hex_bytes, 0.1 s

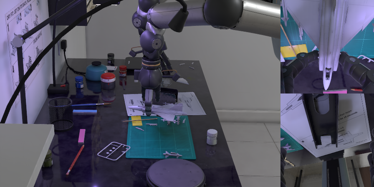R 90 615 1546, 33 94 -9, 27 0 96, 126, tips 0 -75 145, 23 74 147, 0 74 147, -23 75 147. L 39 625 1285, -2 100 -1, -10 -1 -99, 25, tips 0 25 145, 23 -83 143, 0 -18 146, -23 -83 144. Base. Camera 1476, 1 41 91, 100 -1 0

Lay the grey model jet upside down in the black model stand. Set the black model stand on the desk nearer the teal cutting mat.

7A77EA7BC8F68227970008008008008008008008008008008008008008117977AC95883C851EB4800800800800800800800800800800800800800800800
